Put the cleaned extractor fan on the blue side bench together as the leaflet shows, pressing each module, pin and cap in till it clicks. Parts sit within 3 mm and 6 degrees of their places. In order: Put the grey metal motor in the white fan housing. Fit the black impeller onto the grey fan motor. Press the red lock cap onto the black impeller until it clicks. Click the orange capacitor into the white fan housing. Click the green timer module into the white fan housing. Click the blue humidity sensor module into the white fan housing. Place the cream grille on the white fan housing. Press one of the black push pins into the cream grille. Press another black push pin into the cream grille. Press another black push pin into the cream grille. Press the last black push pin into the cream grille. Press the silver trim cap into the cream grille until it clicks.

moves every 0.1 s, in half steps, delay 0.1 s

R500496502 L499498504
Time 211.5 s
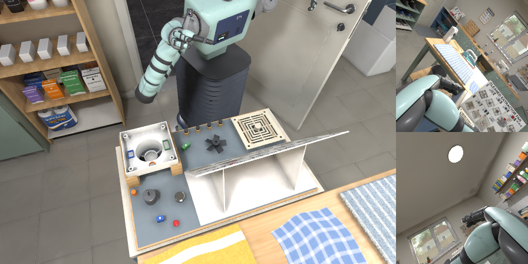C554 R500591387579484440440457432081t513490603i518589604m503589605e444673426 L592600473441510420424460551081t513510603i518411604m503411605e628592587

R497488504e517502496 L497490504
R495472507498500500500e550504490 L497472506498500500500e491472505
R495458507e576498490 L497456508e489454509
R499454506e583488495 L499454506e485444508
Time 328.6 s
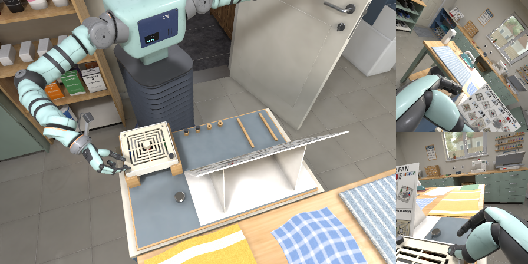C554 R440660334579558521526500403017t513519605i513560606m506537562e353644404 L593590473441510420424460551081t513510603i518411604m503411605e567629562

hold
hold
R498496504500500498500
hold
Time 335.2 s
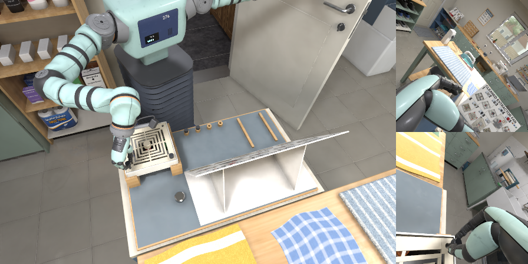C554 R445661335499600508465507407005t513525605i513548606m506537555e385625384 L593590473441510420424460551081t513510603i518411604m503411605e567629562

R499506504494500503500
R498508502
R498508502
R498508502
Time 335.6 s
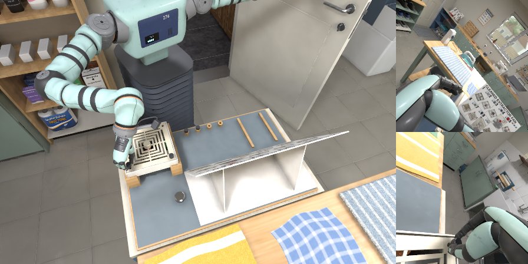C554 R445664335497600505465503406005t513525605i513548606m506537555e385626384 L593590473441510420424460551081t513510603i518411604m503411605e567629562

R498510502
R498510502
Rt500508498i501493498
Rt500509497i501491497
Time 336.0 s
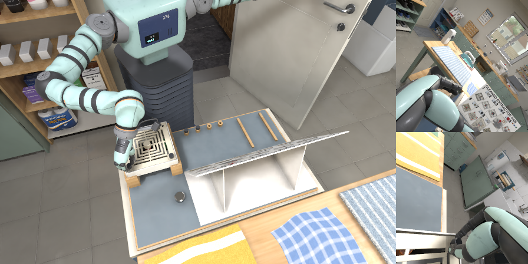C554 R445665335496600504465503406005t513525605i513548606m506537555e385626385 L593590473441510420424460551081t513510603i518411604m503411605e567629562

Rt501510497i502490497m500501499
Rt501511497i502489496
Rt501508498i502491497
Rt500503499i500497499m500499500
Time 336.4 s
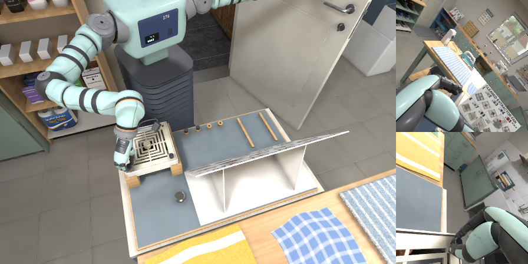C554 R445665335496600504465503406005t513526604i514548606m506538554e385627385 L593590473441510420424460551081t513510603i518411604m503411605e567629562

R498498502t500499500i500501500m500499501
Rt500498500i499501500
Rt500498500i499502500
Rt500497500i499502500
R498494502t500495500i499507499m500500501
R498480504t500497500i500507499m500499503
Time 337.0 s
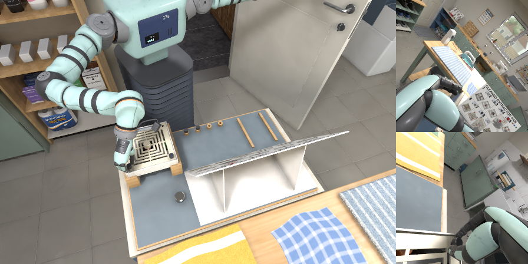C554 R445666335496600505465503406009t513522604i513551606m506537555e385626385 L593590473441510420424460551081t513510603i518411604m503411605e567629562

R497470506t500504500i501496500m499500507
R498478504t500507500i500496500
Ri500495500
R496498501t500505500i500494500m500500502
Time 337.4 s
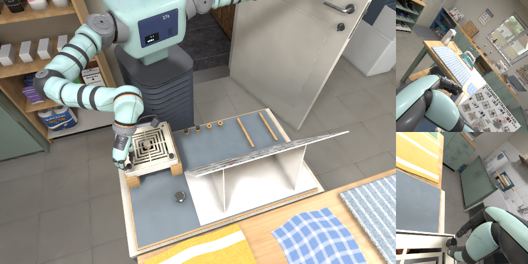C554 R445662336497600504465503406007t513525604i513551606m505537561e385624385 L593590473441510420424460551081t513510603i518411604m503411605e567629562

Rt500504500
Rt500504500i501494500
R498498502t500504500i501494499
R498504502t500504500
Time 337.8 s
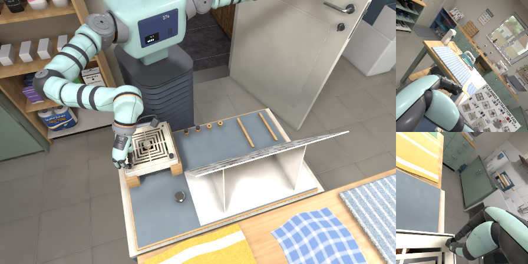C554 R445662336497600505465503406000t513529604i513547606m505536562e385624385 L593590473441510420424460551081t513510603i518411604m503411605e567629562

R498508500t500504500
R498510502t500505500
R498514502t500505500i500499500
R498518502t500504499i500496499
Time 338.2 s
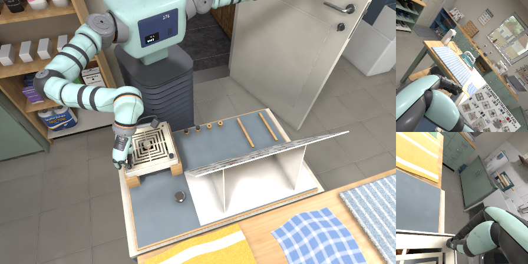C554 R445662336497600504465503406000t513533605i514543605m505536562e385625385 L593590473441510420424460551081t513510603i518411604m503411605e567629562

R498520502t501508497i502490497m500500498
Rt501512495i502487495m500500497
Rt501514495i502487495
R500504502t501512496m500500497
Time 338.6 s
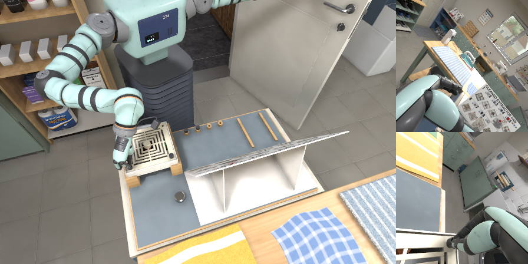C554 R445664336497600503465502407000t513534605i514542605m505536561e385626385 L593590473441510420424460551081t513510603i518411604m503411605e567629562

R498494502t501507498i502492497m500500497
R498492502t501504499i498497499
R498492502t501502500i497501500m501500500
Ri498501500m500500502
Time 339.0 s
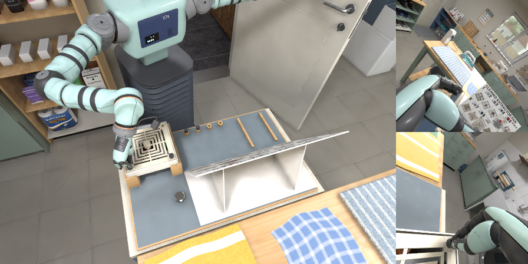C554 R445663336496600505465503406000t512533605i516541605m505537557e385625385 L593590472441510420424460551081t513510603i518411604m503411605e567629562

Rt501509497i500494498
Rt501508498i500495499
Rt501507498i501496499m500500501
Rt501508498i501495499
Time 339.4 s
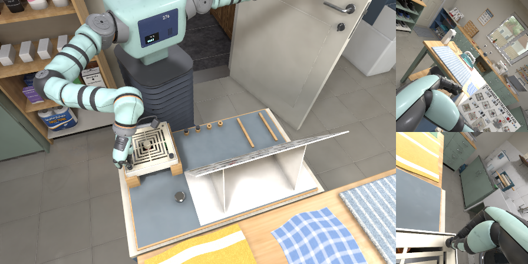C554 R445663336497600504465503406000t512534605i514542605m505537559e385625385 L593590473441510420424460551081t513510603i518411604m503411605e567629562

Rt501507498i501496499
Rt501508497i500495498
Rt501506498i500496499
Rt502510497i501491497m500500499
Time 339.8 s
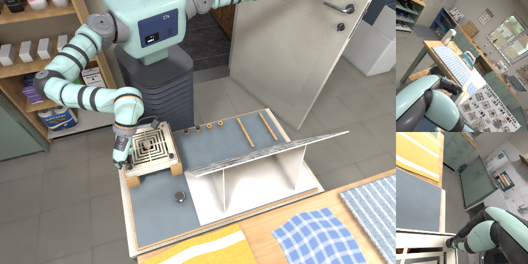C554 R445663336497600505465503406000t512535605i514543605m505536560e385625385 L593590473441510420424460551081t513510603i518411604m503411605e567629562

Rt502514495i502487495m500500497
Rt502512496i502488496
Rt502510497i502491497m500500497
Rt502505499i501497499m500500499
Rt502502499i500501500m500500502
Rm500500504
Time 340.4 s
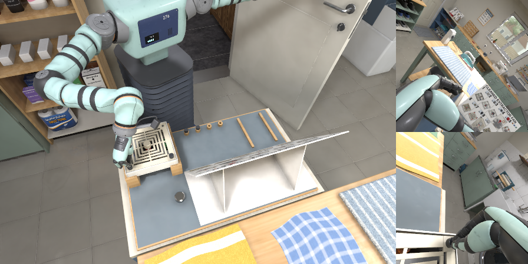C554 R445663336497600505465503406000t511534605i515541605m505537556e385625385 L593590473441510420424460551081t513510603i518411604m503411605e567629562

Rm500500504
Rt501505499i500499500m500500503
Rt501507498i500497499
Rt502508498i501496499
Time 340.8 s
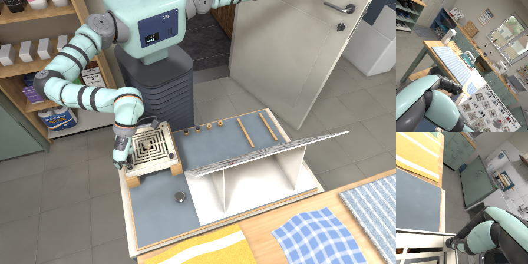C554 R445663336497600505465503406000t511534605i514543605m505536561e385625385 L593590473441510420424460551081t513510603i518411604m503411605e567629562

Rt502513496i502489496m500500498
Rt502513495i502488495m500500497
Rt502511496i501490496
Rt503508498i500494498m500500497
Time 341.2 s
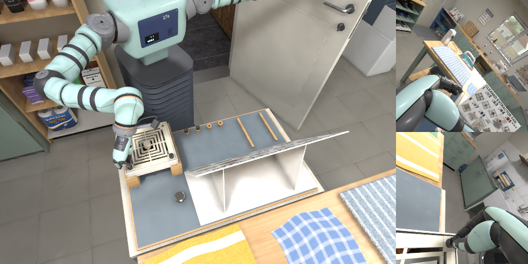C554 R445663336497600505465503406000t510536605i515542605m505536558e385625385 L593590473441510420424460551081t513510603i518411604m503411605e567629562

Rt503512496i501489496
Rm500500497
Rt503508497i501492497m500501498
Rt503507498i501494498m500501500
Rt503508497i501493497m500500501
Rt503510497i501491497
hold
Rt503513495i502488495m500500499
Rt503509497i501491497m500501498
Rm500500499
Rt504510497i502491497
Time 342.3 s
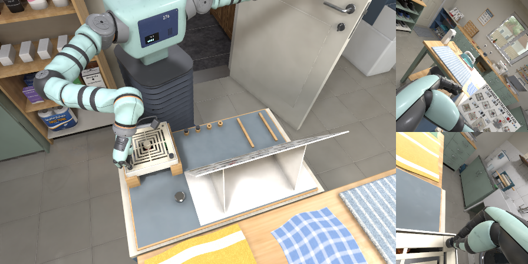C554 R445663336497600505465503406000t510536605i515542605m505537555e385625385 L593590473441510420424460551081t513510603i518411604m503411605e567629562

Rt504509497i502491497
Rt504507498i501493498
Rt503504499i499497499m500500502
Ri499498499m500500504
Rm500500504
Rt503507498i501495498m500500503
Rt503502499i500501500m500500502
Ri500501500m500500502
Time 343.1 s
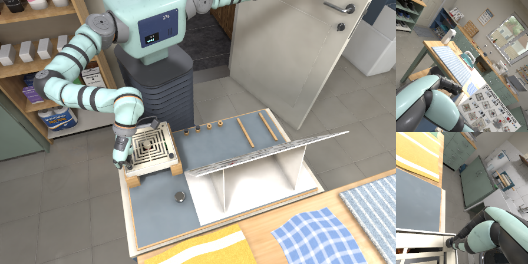C554 R445663336497600505465503406000t510533605i514541605m505537560e385625385 L593590473441510420424460551081t513510603i518411604m503411605e567629562

Rm500500502
hold
Rt502505499i500499500
Rt502506499
Rt502509498i500496499
Rt503513496i502490496m500500497
Ri502490496
hold
Rm500500497
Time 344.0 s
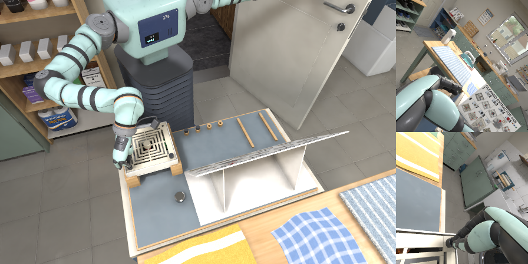C554 R445663336497600505465503406000t510536605i515541605m505537560e385625385 L593590473441510420424460551081t513510603i518411604m503411605e567629562

Rt504512496i501490496
Rm500500497
Rm500500497
Rt503508497i499492497
Rt503506498i499495498m500501500
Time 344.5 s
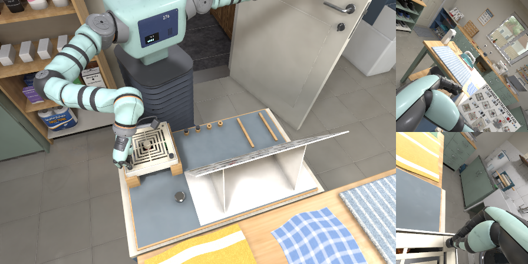C554 R445663336497600505465503406000t510537604i516542605m505537555e385625385 L593590473441510420424460551081t513510603i518411604m503411605e567629562

Rm500500502
Rt504506498m500500503
Rt503502500i500501500m500499504
R498492502m500500504
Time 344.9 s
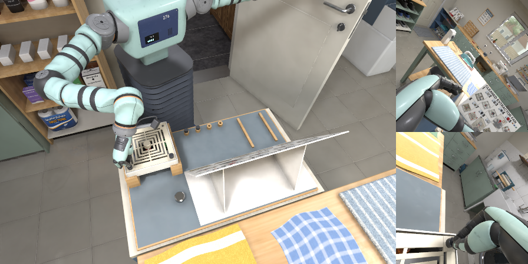C554 R445663336497600505465503406000t510535605i515541605m505537557e385625385 L593590473441510420424460551081t513510603i518411604m503411605e567629562

R500478502m500500504
R503462506500498498500
R516450520499494492500m500500502
R531450538500488486500
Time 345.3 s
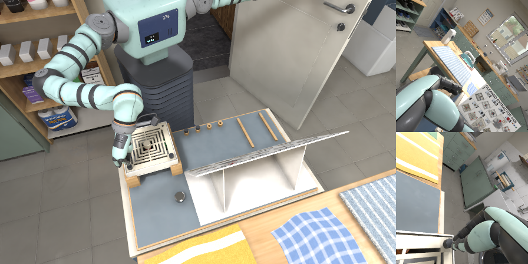C554 R445659336497600505465503406000t510533605i515541605m505537561e385623385 L593590473441510420424460551081t513510603i518411604m503411605e567629562

R549464559499484480500
R557484570499482476500t502503499
R555500572499480474500t503497500i499507502
R552508569500478472500t502488500i498516502e494530501
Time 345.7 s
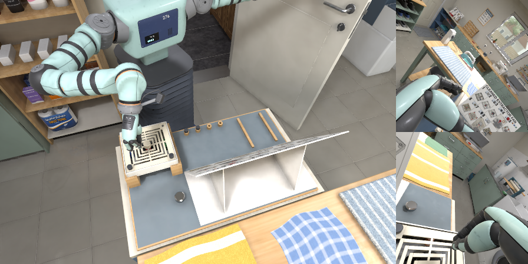C554 R458652350513599504479506403000t510533605i515541605m505537562e384621385 L593590473441510420424460551081t513510603i518411604m503411605e567629562

R546512566500478472500t502483499i498521500
R542516564500478472500i499518499
R542518564500478470500i500509498
R542522566498478469500
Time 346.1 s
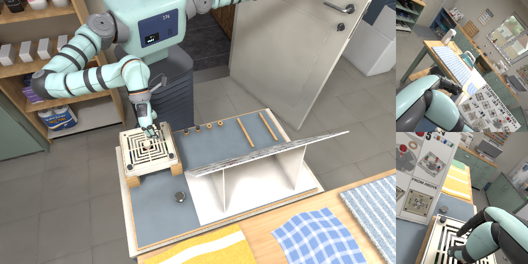C554 R468655362530595505494508400015t512520605i513558606m505537562e382626385 L593590473441510420424460551081t513510603i518411604m503411605e567629562

R540526564498478471500
R542532562500478472500
R549542561500478472500
R551550557499480474500
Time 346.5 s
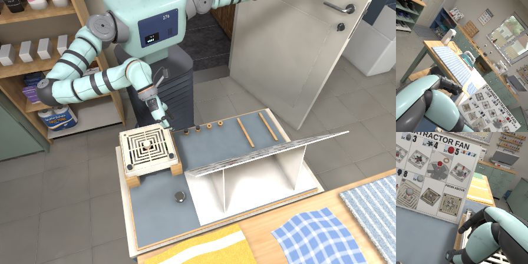C554 R478661376548587511512505401021t512516604i513562606m505537562e381637387 L593590473441510420424460551081t513510603i518411604m503411605e567629562

R550554549499484478500
R545552538498486482500
R533542526500492488500
R518526514499496494500
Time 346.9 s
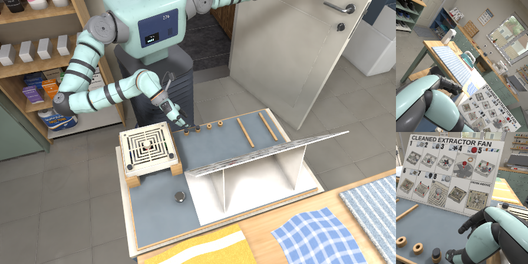C554 R491673388561578517526501403021t512516604i513562606m505537562e386655391 L593590473441510420424460551081t513510603i518411604m503411605e567629562

R507512505
R500502500500500498500
hold
hold
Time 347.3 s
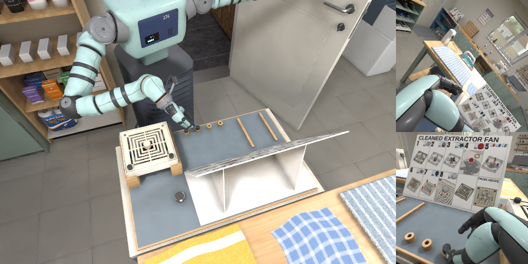C554 R493676389562577518527500404021t512516604i513562606m505537562e387657392 L593590473441510420424460551081t513510603i518411604m503411605e567629562

hold
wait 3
R502508500
R510518503
R514524504498500500500
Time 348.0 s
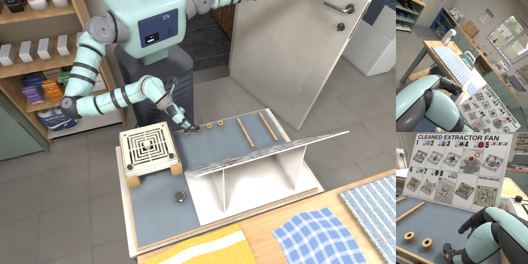C554 R493677389562576518527501404021t512516604i513562606m505537562e387658392 L593590473441510420424460551081t513510603i518411604m503411605e567629562

R516526504
R514524504
R511516506t500503500i500496500
R506508503t500505500i500494500
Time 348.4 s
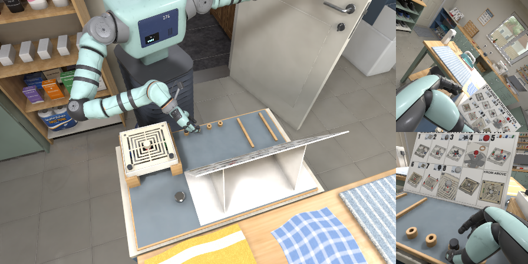C554 R497684389562577517527500404020t512516604i513562606m505537562e391663394 L593590473441510420424460551081t513510603i518411604m503411605e567629562

R500502502i500494500
R498500502t500504500i500494499
Rt500504500i500494499
Ri500495500
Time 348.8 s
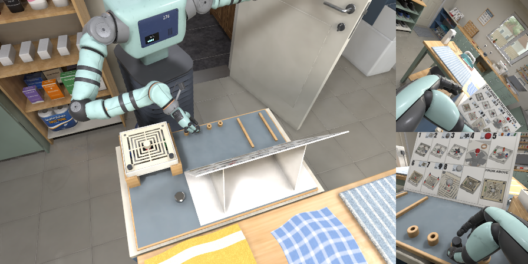C554 R498684390562577517527500404011t513522604i513554605m505537562e391664394 L593590473441510420424460551081t513510603i518411604m503411605e567629562

Rt500504500
Rt500504500i500496500
Rt500504500i500495500
Rt500501500i500499500
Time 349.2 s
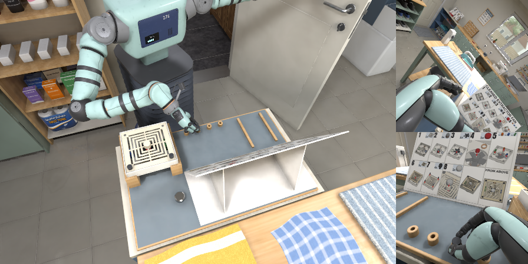C554 R498684390562577517527500404007t513525604i513551606m505537562e391664394 L593590473441510420424460551081t513510603i518411604m503411605e567629562

Rt500504499i501495498
Rt501509497i502490496m500500497
Rt501512496i502488495
R498494500i502489496
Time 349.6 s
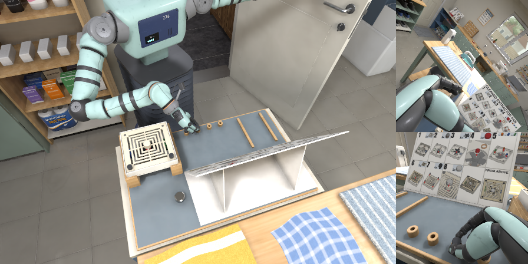C554 R498684390562577517527500404005t513526604i513549605m505537561e391664394 L593590473441510420424460551081t513510603i518411604m503411605e567629562

R496480499i502489496m500500497
R494462499
R484442496500492500500m500500497
R469426490500484500500
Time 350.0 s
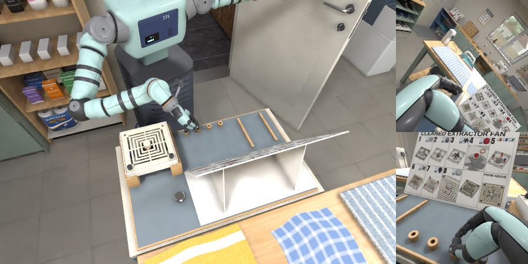C554 R497679389562577518528500404004t513526604i514549605m505537558e391662393 L593590473441510420424460551081t513510603i518411604m503411605e567629562

R450420481500476500500m500500497
R433422475500470500500
R419430471502468500500
R413440469502466500500t502511497m500501498
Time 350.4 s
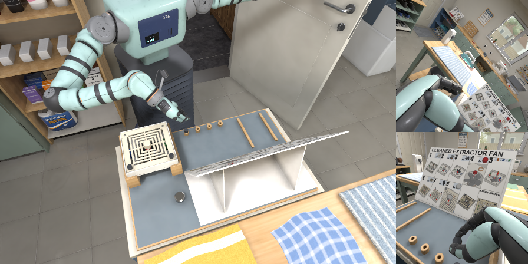C554 R483661385556577531548500412004t513526604i514549605m506537554e373641391 L593590473441510420424460551081t513510603i518411604m503411605e567629562

R412464466500470500500
R418490467500476498500
R444512479500484498500
R473522488
